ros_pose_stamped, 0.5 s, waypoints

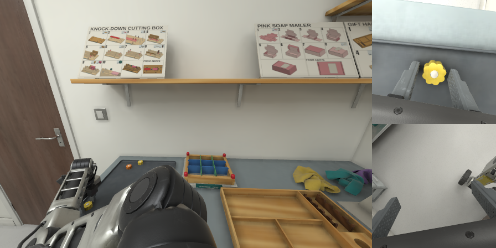R 272 -289 341, -32 -34 -88, -73 68 0, 110. L -306 581 24, -16 6 -98, 34 94 0, 45. Base. Head 80 18. Camera 56 92 538, 17 94 -31, 98 -17 0
right_pose: {position: {x: 0.2724, y: -0.2891, z: 0.3414}, orientation: {x: 0.386, y: -0.890, z: 0.094, w: 0.222}}
right_gripper: {position: 0.1100}
left_pose: {position: {x: -0.3062, y: 0.5814, z: 0.0240}, orientation: {x: -0.170, y: -0.982, z: -0.015, w: 0.087}}
left_gripper: {position: 0.0454}
base: {forward: 0.0000, left: 0.0000, turn_left: 0.000}
head: {pan: 1.395, tilt: 0.312}

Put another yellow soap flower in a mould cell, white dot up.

right_pose: {position: {x: 0.2727, y: -0.2891, z: 0.3408}, orientation: {x: 0.386, y: -0.890, z: 0.094, w: 0.222}}
left_pose: {position: {x: -0.3061, y: 0.5816, z: 0.0245}, orientation: {x: -0.170, y: -0.982, z: -0.016, w: 0.087}}
left_gripper: {position: 0.0374}
head: {pan: 1.394, tilt: 0.312}
